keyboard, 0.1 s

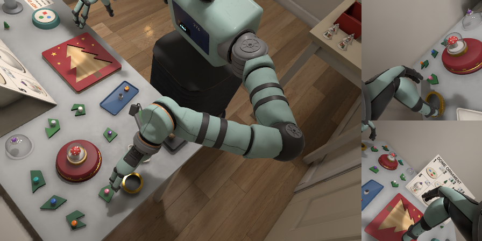R -139 527 612, 0 100 0, -76 0 -65, 81, tips 13 -10 103, 18 89 104, 3 90 105. L -11 654 211, 0 100 0, 58 0 81, 68, tips 12 1 105, 18 -80 105, 3 -79 105. Base. Camera 725, 17 85 50, 98 -20 0

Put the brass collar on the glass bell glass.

L> d6 f7 s2 q2 x1
